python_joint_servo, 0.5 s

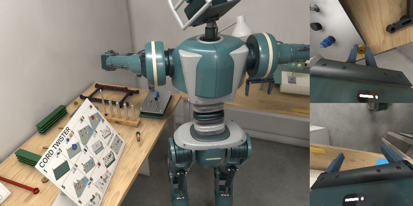R joints 65 88 -92 135 -110 72 -130, 274 -332 111, 0 0 -100, 0 100 0, 110. L joints 73 45 -94 87 79 -73 -17, 490 249 64, 0 -1 -100, 87 48 -1, 23. Torso joints 446. Base. Camera -903 210 869, 84 2 -55, -3 -100 -7
right.servo_j([1.136, 1.536, -1.601, 2.357, -1.923, 1.258, -2.263])
right.gripper.move(0.110)
left.servo_j([1.277, 0.790, -1.647, 1.521, 1.380, -1.277, -0.299])
left.gripper.move(0.023)
torso.move(0.446)
base.move(0.000, 0.000, 0.000)

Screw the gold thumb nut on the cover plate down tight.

left.servo_j([1.279, 0.794, -1.652, 1.531, 1.372, -1.269, -0.596])
left.gripper.move(0.020)
